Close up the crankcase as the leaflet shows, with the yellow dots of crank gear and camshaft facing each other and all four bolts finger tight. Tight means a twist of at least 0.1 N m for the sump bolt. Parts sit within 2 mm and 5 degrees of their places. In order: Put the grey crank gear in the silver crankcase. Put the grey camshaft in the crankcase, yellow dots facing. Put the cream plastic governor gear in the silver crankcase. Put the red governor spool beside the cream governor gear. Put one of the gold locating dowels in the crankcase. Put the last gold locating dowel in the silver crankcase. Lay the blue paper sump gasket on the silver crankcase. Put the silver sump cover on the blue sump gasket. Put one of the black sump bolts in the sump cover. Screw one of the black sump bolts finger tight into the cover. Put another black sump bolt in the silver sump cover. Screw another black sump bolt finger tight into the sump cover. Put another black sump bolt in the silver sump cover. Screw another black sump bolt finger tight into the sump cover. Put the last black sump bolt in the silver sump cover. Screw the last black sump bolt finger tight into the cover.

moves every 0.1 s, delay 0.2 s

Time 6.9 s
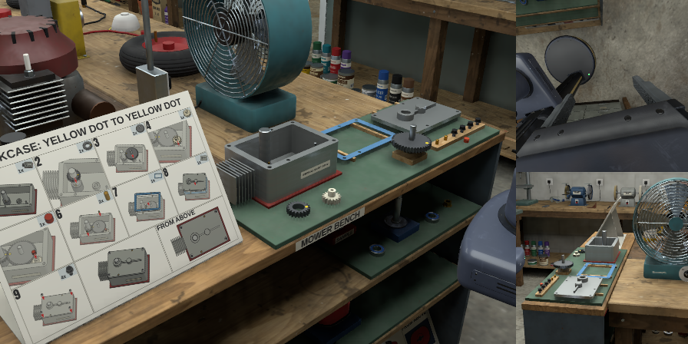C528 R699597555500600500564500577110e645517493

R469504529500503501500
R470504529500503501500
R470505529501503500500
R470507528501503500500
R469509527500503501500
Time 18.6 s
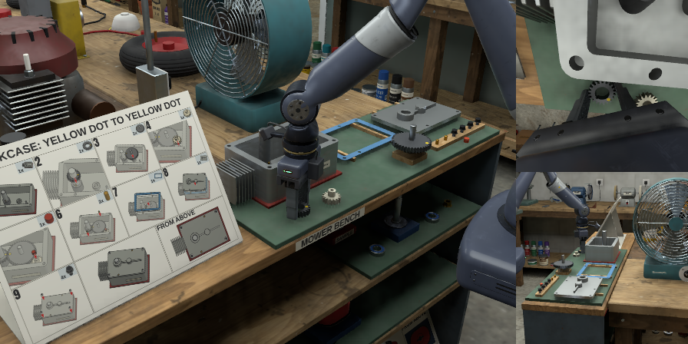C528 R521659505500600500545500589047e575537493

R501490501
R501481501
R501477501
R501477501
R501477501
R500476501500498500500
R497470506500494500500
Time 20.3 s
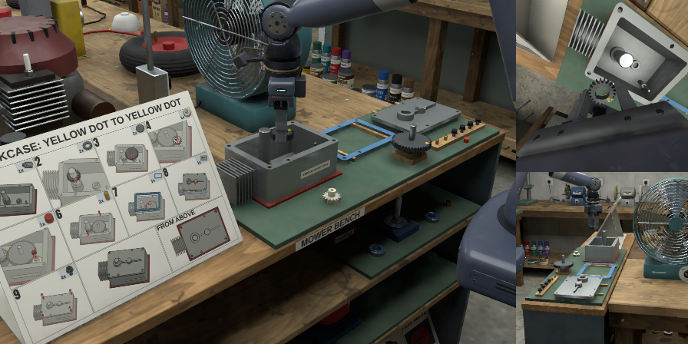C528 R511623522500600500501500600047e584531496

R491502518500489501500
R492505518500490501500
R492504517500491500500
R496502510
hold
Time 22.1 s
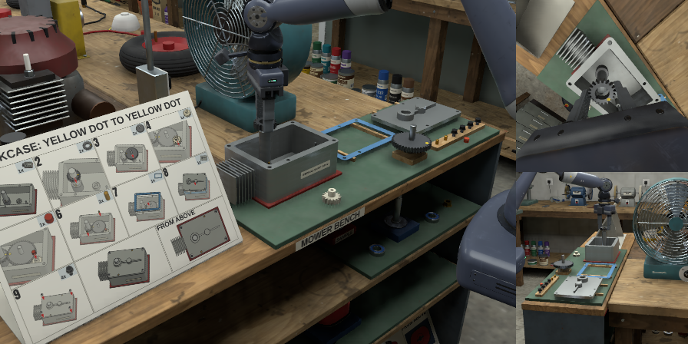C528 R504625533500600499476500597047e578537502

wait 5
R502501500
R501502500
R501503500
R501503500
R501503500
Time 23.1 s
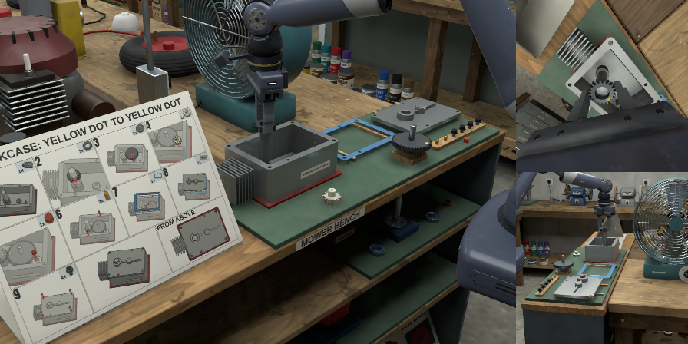C528 R504626533500600499476500597047e577538503

R501503500
R501503500
R501503500
R501503500
R501503500
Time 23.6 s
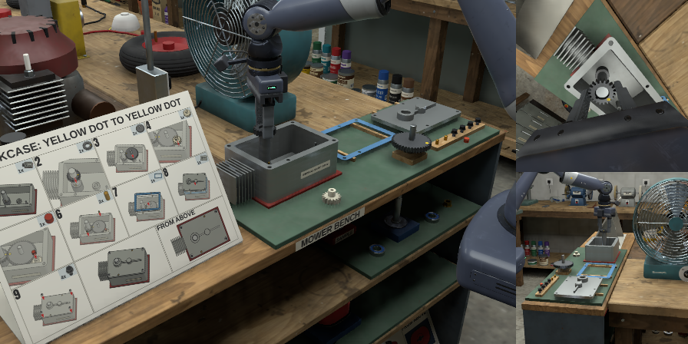C528 R504628533500600499476500597047e576539503

R501503500
R501503500
hold
hold
hold
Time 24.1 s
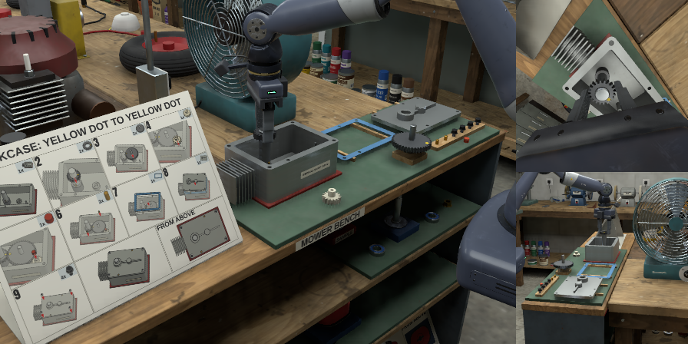C528 R504630533500600499476500597047e576539503

hold
hold
hold
hold
R501498500
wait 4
R501502500
R501504500
R501504499
R501504499
R501505499
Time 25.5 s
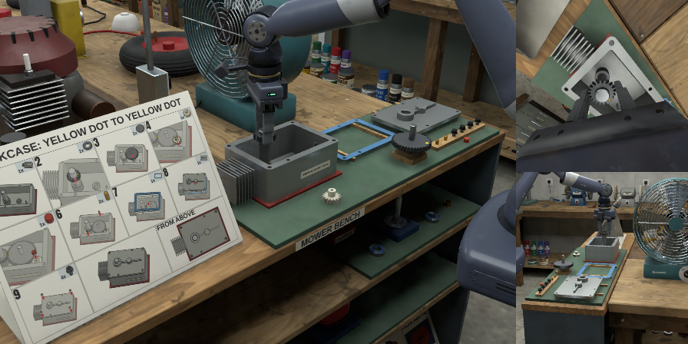C528 R504632533500600500476500597047e576539503

R502505499
R502504499
R502504499
R501504499
R501505499
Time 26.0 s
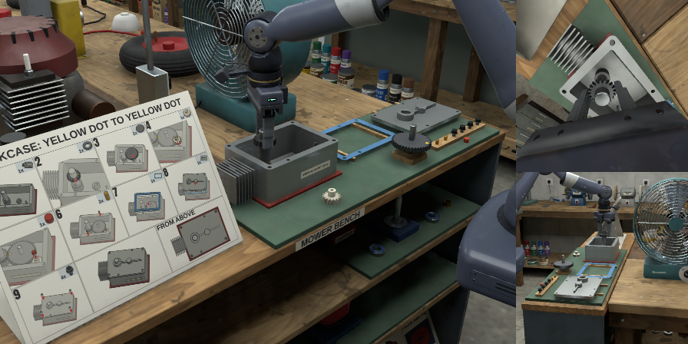C528 R504634533500600500476500597047e575540503

R501505499
R501504499
R501504499
R502504499
R501504500
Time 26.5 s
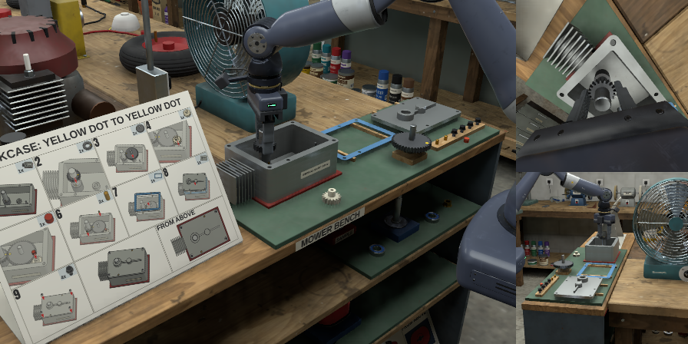C528 R504637533500600500476500597047e574541504

R501504500
R501504500
R501504499
R501504499
R501504500
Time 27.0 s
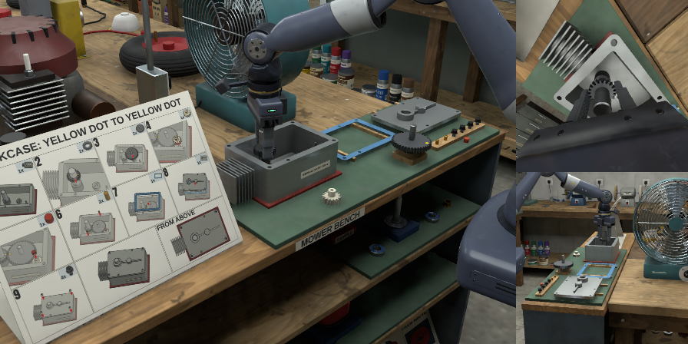C528 R504640533500600500476500597047e573542504

R501504500
R501503500
R501502499
R502502499
R502502499
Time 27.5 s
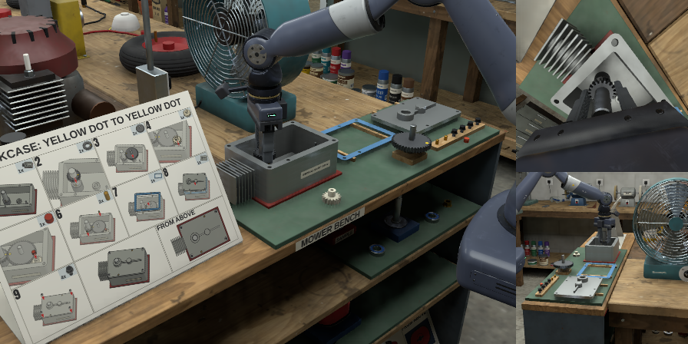C528 R504642533500600500476500597047e572543505

R501502499
R501502499
R501502499
R501502499
R501502499
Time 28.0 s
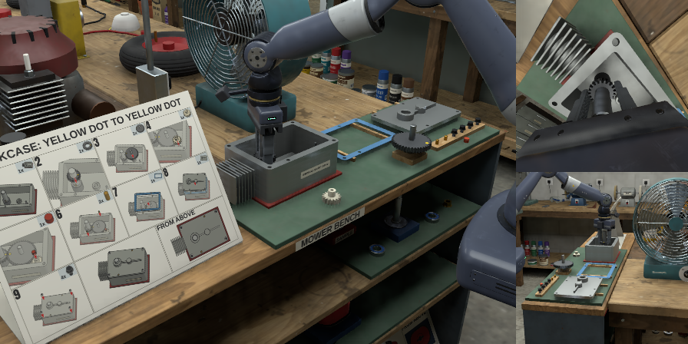C528 R504644533500600500476500597047e572543505

R501502499
R501502499
R501502500
R501502500
R501502499
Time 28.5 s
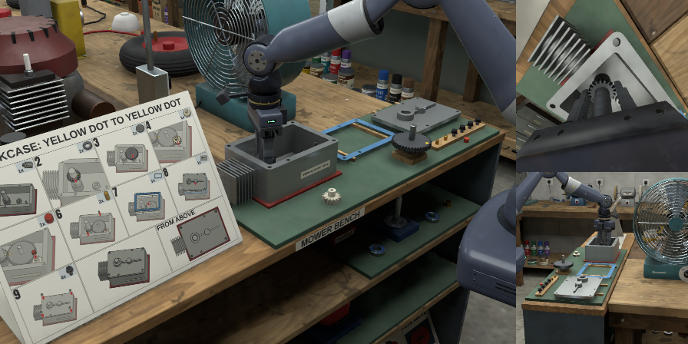C528 R504646533500600500476500597047e571544505

R501501499
R501501499
R501502499
R501503499
hold
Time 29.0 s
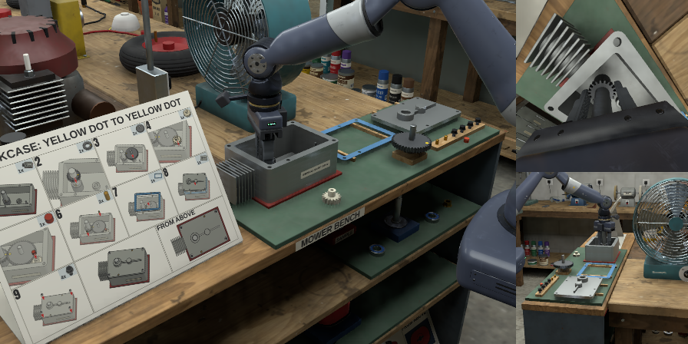C528 R504647533500600500476500597047e571545505

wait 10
R501502499
hold
R501503499
hold
hold
hold
hold
hold
hold
hold
hold
R501501499
R501498499500500500515
R501498499500500501508
hold
hold
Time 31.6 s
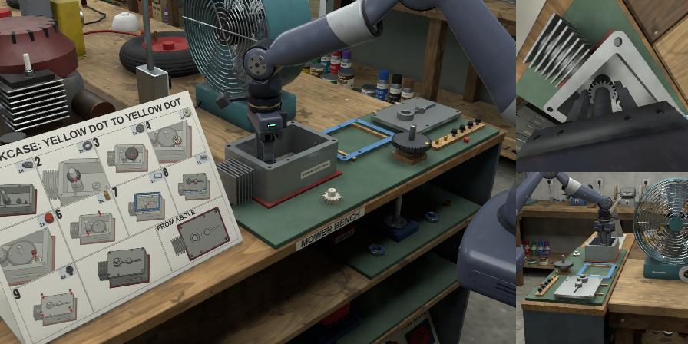C528 R504647533500600500476500597057e571544505

hold
hold
R502493501
R502487501
R501484501
R501485500
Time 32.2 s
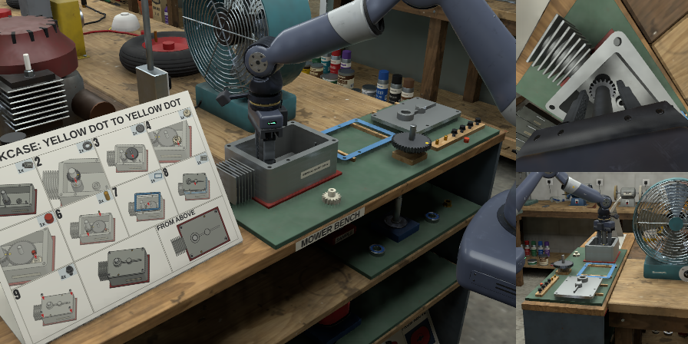C528 R504644533499600500476500597055e572543505

R501485500
R501485499
R501482499
R501477500
R502475501
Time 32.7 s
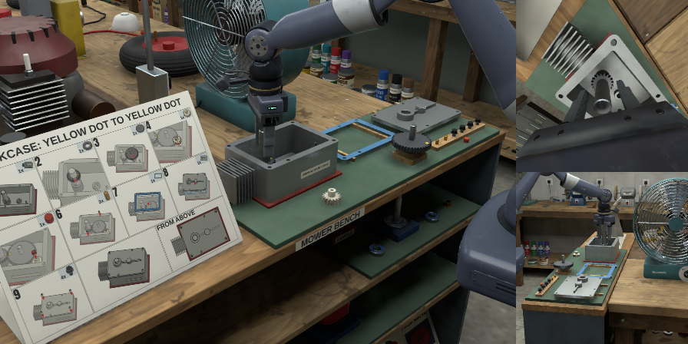C528 R504636533499600500476500597055e575540504

R502476501
R502477500
R504479501500500500481
R518487508
R534496515
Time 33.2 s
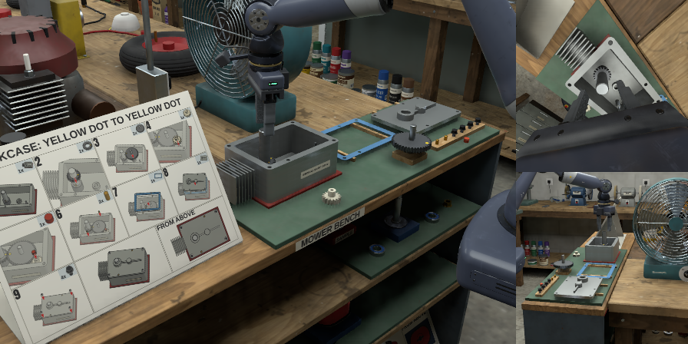C528 R505624533499600500476500597055e579537502

R542500518
R542500517
R542500517
R542499517
R543499516
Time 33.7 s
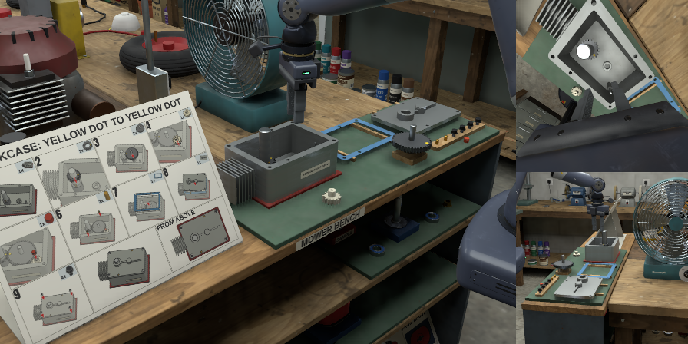C528 R525623542499600500476500597036e592529503

R544499516
R544499516
R541500516
R541500516
R540498516
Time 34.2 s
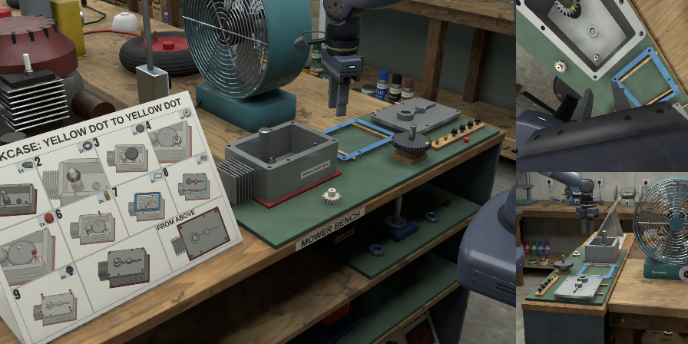C528 R548623551499600499476500597036e605523503

R541498517
R540500516
R535506513
R530511509
R528513508
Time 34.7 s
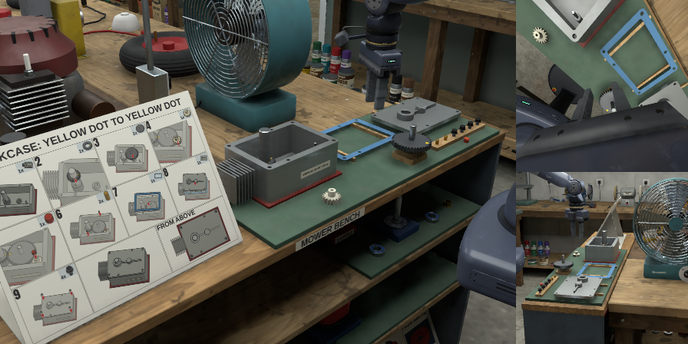C528 R569624559498600499476500597036e614520503

R528512508
R528512508
R527513508
R527513508
R526511507
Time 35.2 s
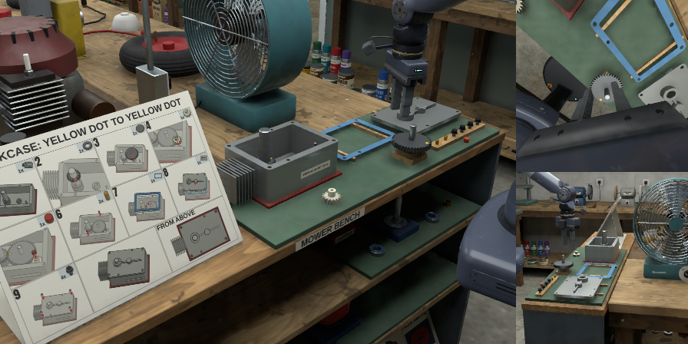C528 R584631563499600499476500597036e618520505

R517506504
hold
R501500500
hold
hold
hold
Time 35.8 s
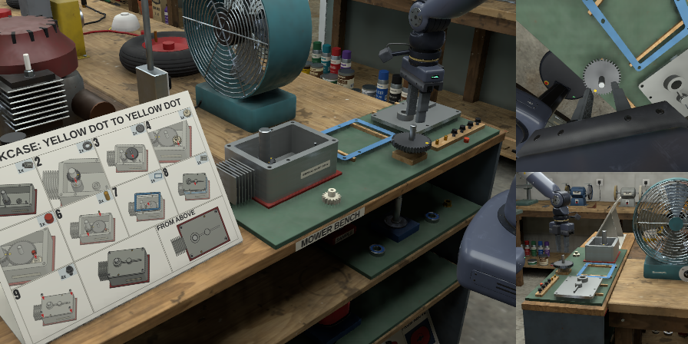C528 R591634565499600500476500597036e619521507

hold
hold
hold
R499500500
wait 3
R500506500500500499494
R500513500
R499516500
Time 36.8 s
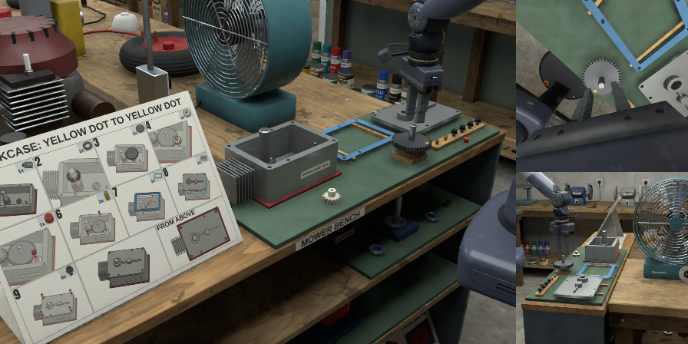C528 R591635565500600500476500597035e619521508

R499515499
R499513499
R499511500
R499511500
R500509500
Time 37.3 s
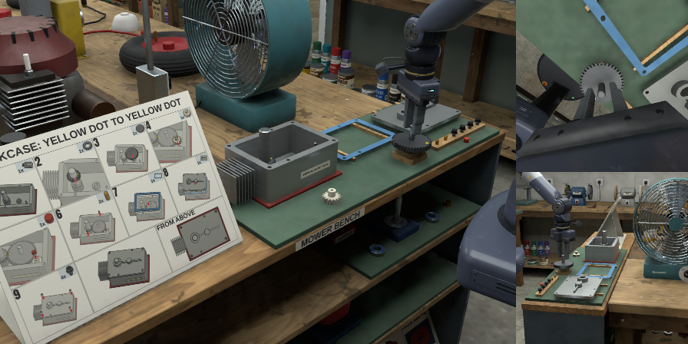C528 R590643565500600499476501597030e616523513

R500505500
hold
R500500500
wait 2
R501500499
R502500499501500500470
hold
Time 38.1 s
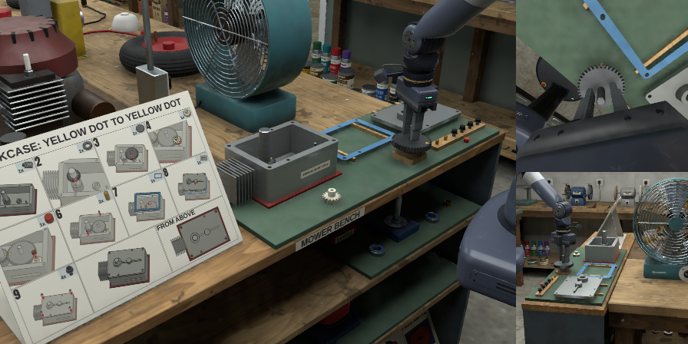C528 R590646565500600500476500597030e615524515

hold
hold
hold
hold
hold
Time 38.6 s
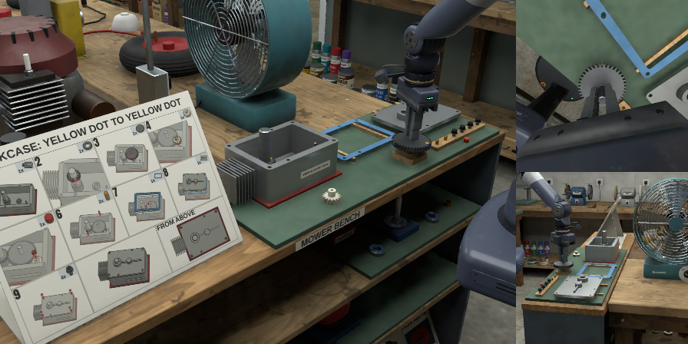C528 R591646565500600500476500597014e615524514

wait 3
R500495500
R500491500
R500487500
R501486501
R501484501500500501500
R500483500500501501500
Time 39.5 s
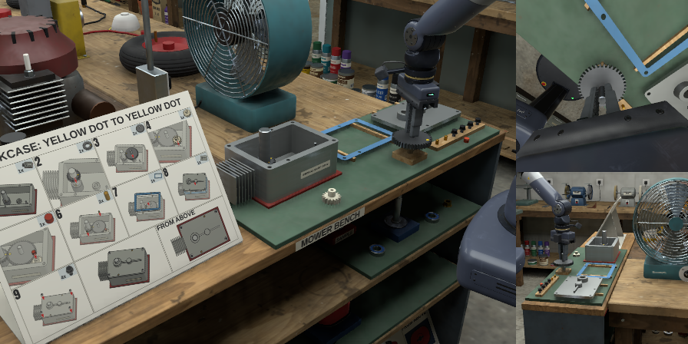C528 R591642565500600500476500597014e616523512

R492477497500508500500
R484471494500514500500
R481467493500517500500
R481468494500518500500
R480479494500517500500
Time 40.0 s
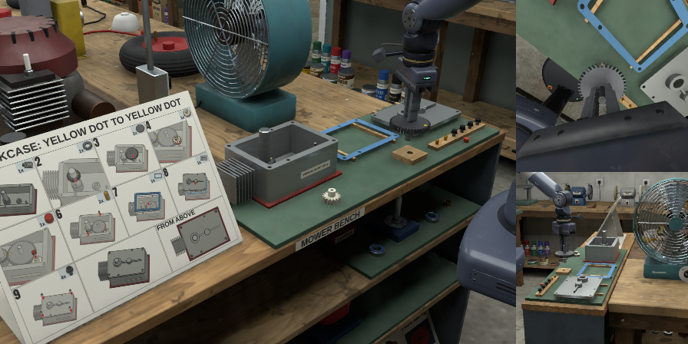C528 R586631564500600500490500600014e618520504

R478491494500517500500
R477495494500518501500
R477495494500518501500
R477494493500518500500
R477494492500517500500
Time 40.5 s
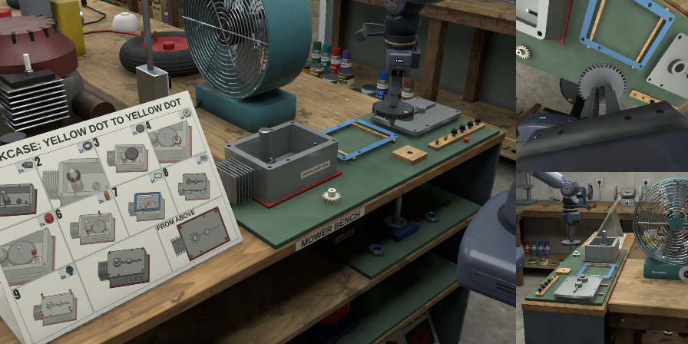C528 R574623561499600500524500597014e616520502

R478494493500517501500
R478495494500518500500
R477495494500518500500
R477495493500518500500
R478495493500518501500
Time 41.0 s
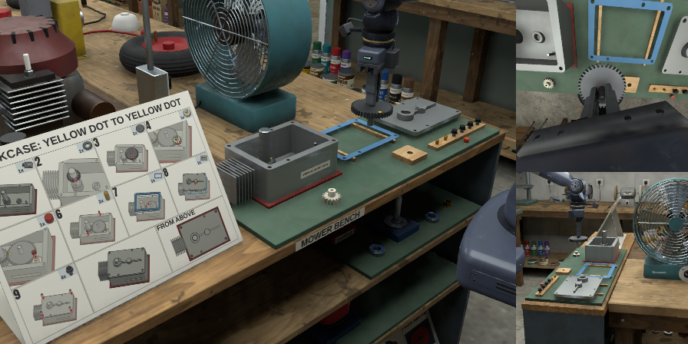C528 R561621557500600501555499584014e610521503

R478495494500518501500
R477495493500518500500
R476494493500517500500
R477494493500517501500
R478493494500518501500
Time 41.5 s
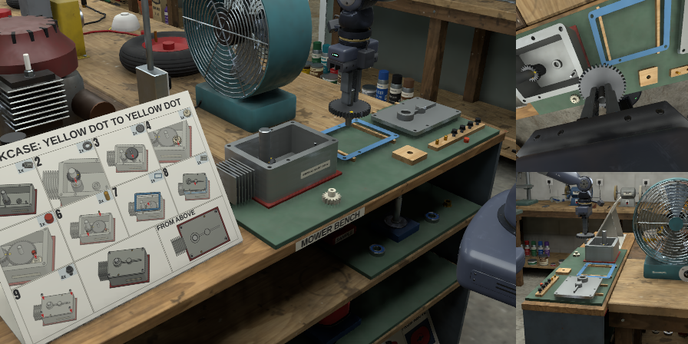C528 R548619554500600501580499561014e604523504

R478494493500518500500
R477495493500518500500
R475497492500518501500
R473500492500518501500
R472501492500518500500
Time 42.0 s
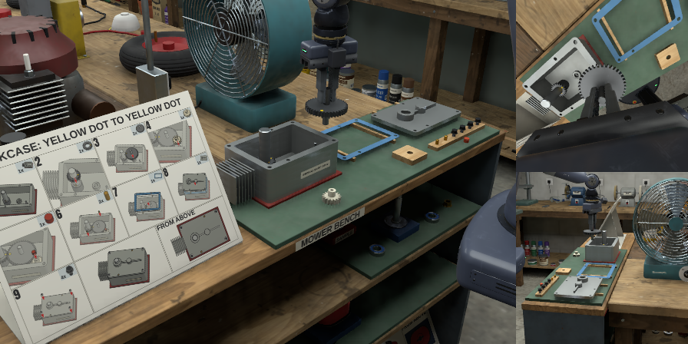C528 R535617550500600501595500530014e597526504

R472500491500518500500
R472500491500518501500
R474502491500517501500
R484508494500511500500
R495515498
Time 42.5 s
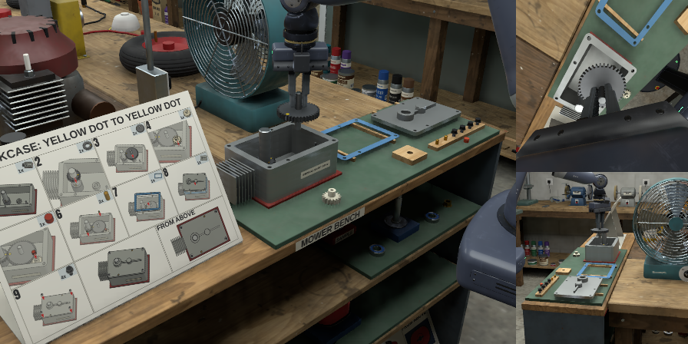C528 R519619546500600501600500496014e587532505

R501518500
R502519500
R502519500
R501518500
R501510500
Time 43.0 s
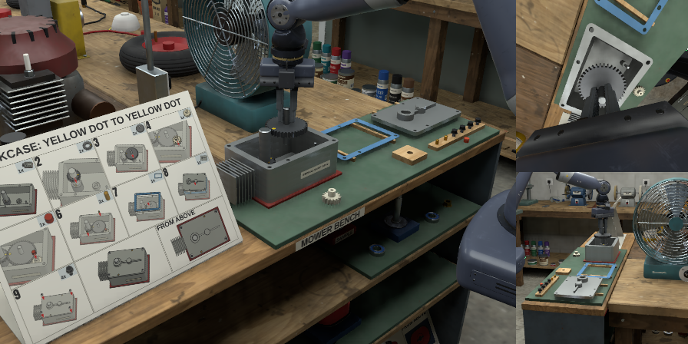C528 R516629545500600501600500490014e583535507

hold
hold
hold
hold
hold
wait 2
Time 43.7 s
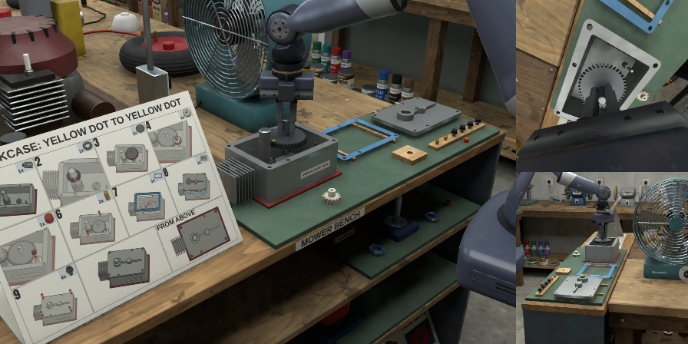C528 R516633545500600501600500490014e582536508

hold
R502497500
hold
R502497500
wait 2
R502499500
R502501499
R502502499
R502503499
R502503499
R502503499
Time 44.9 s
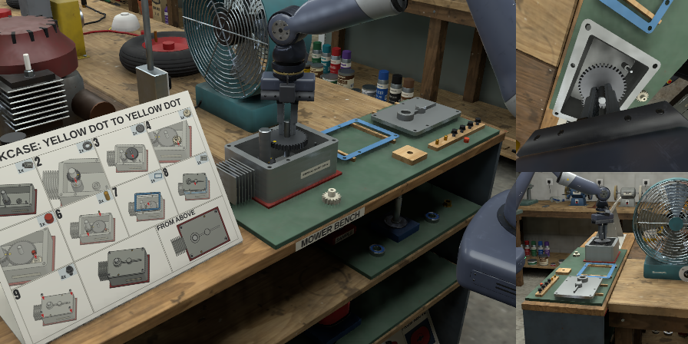C528 R517634545500600501600500490014e582536508

R502503499
R502503499
R501502499
R501502499
R501501500
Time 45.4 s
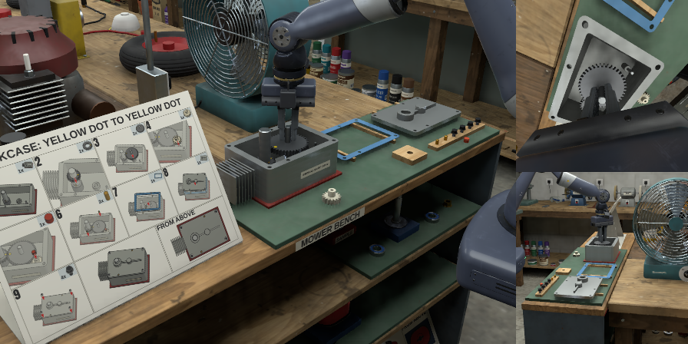C528 R517637544500600501600500490014e581537508

hold
R501498500
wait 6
R501498500
R501499501
hold
R501499500
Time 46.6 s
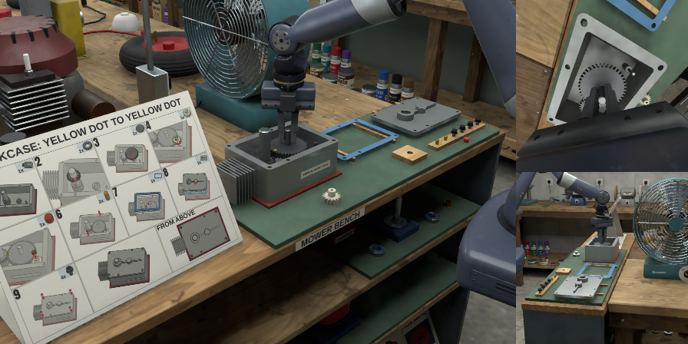C528 R517639544500600501600500490014e581537508

R502500500
R502500500
R501500500
hold
R502500500
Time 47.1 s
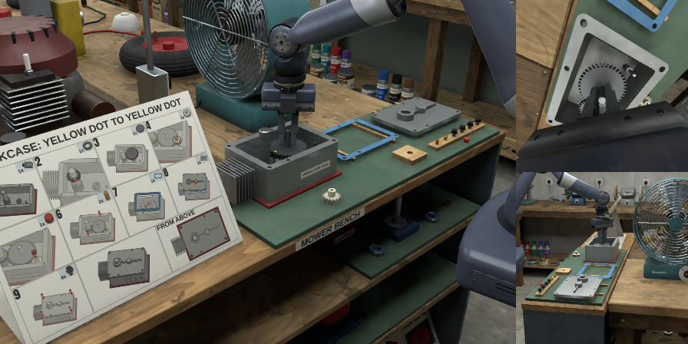C528 R517640545500600501600500490014e580538509

R502500500
R502500500
R501500500
R501500500
R501500500
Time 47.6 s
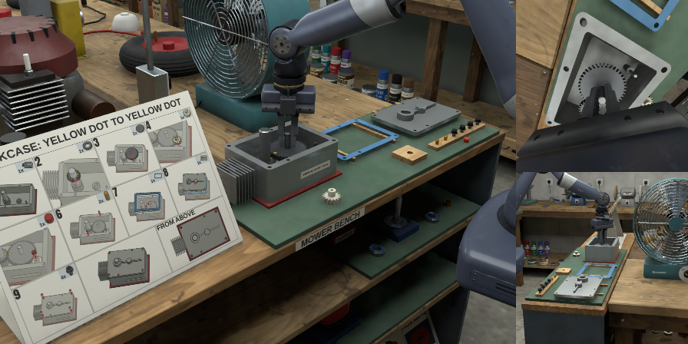C528 R517641545500600501600500490014e580538509

R502500500
R502500500
R502500500
hold
R502500500
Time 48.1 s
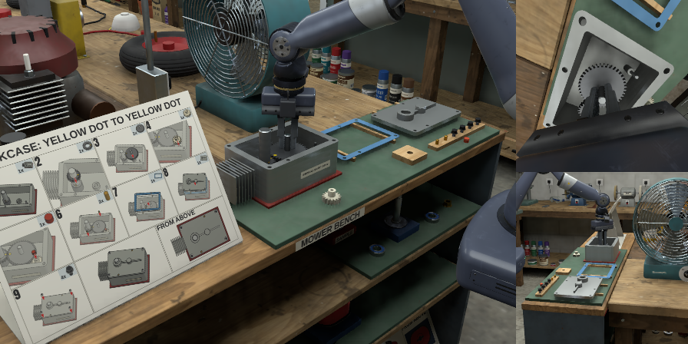C528 R517642545500600501600500490014e580538509

R502500500
R502500500
R502500500
R502501500
hold
R501498500500500500500
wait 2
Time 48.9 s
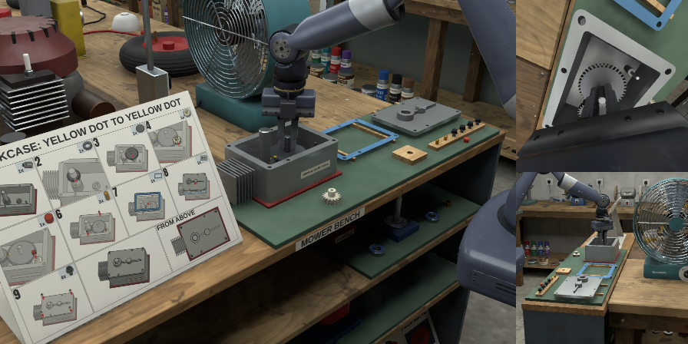C528 R517643545500600500600500490014e579539509

hold
hold
hold
hold
R501500500
hold
R501501500
R501502500
R501503500
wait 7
R501502499
R501502499500500500516
hold
hold
R501499500
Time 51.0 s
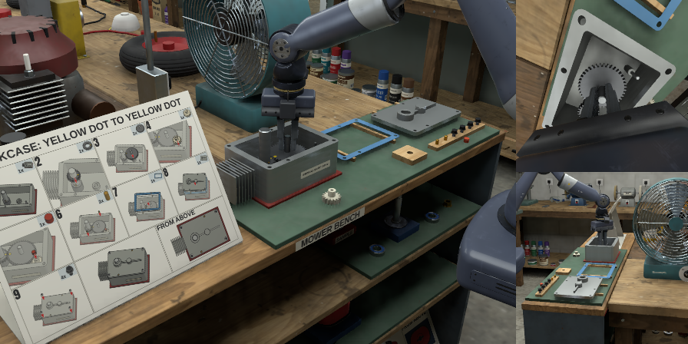C528 R517643544500600500600500490024e579539509

hold
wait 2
R502491500
R502483500
R501480500
R500482500
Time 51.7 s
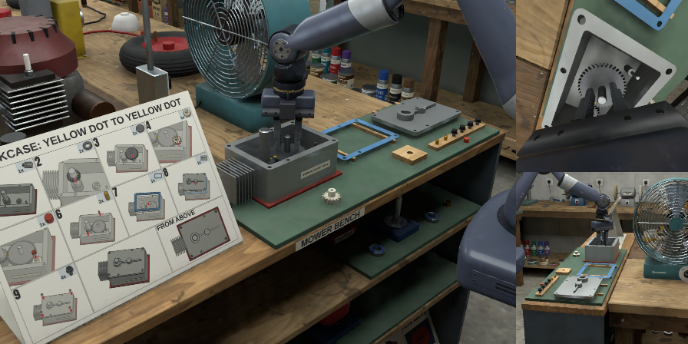C528 R517641544500600500600500490030e580538509

R500482500
R501482500
R501489500
hold
R501499500
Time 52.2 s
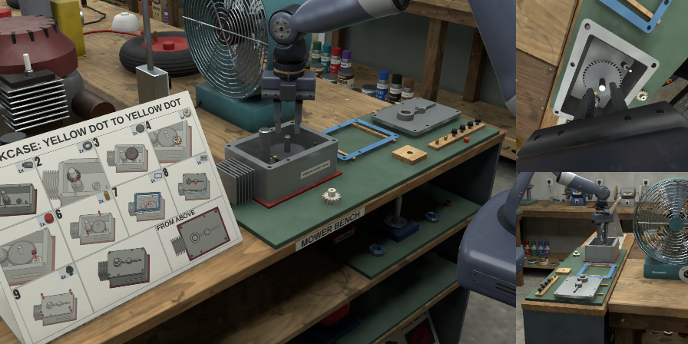C528 R517631545500600500600500490030e583535507

hold
hold
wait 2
R510500488500507500500
R520501475500513500500
R525501469500516501500
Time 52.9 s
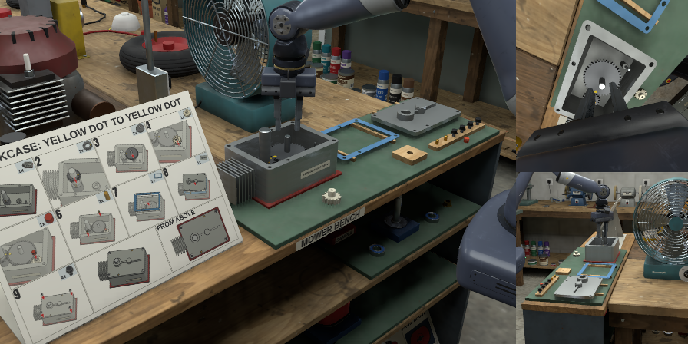C528 R518631543500600500599500486030e584534506

R525502471500516501500
R525501471500516500500
R525502471500515499500
R521510475500513500500
R518519478500512500500
